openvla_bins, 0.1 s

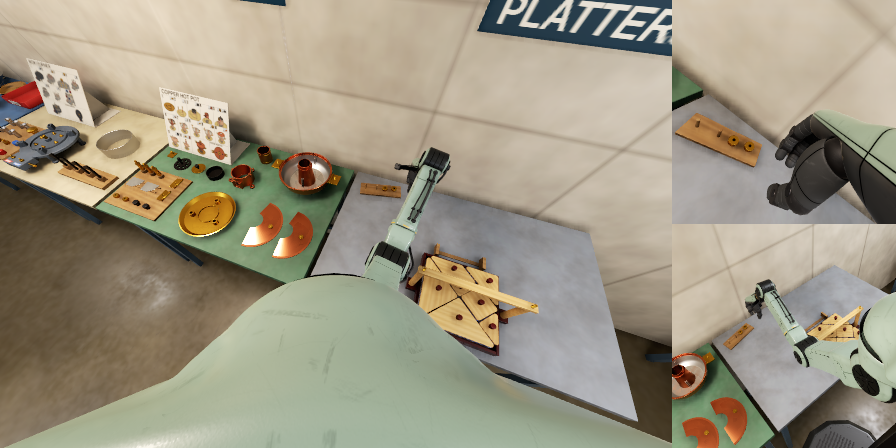R 311 -163 929, -1 54 84, 31 -79 52, 36, tips 20 28 149, 31 83 150, 8 83 150, -13 48 79. Base. Camera 1682, 0 -54 -84

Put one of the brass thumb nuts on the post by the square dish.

123 118 138 128 128 127 79 128 128 128 128 128 128 128 128 128 128 128 128 128 128 128
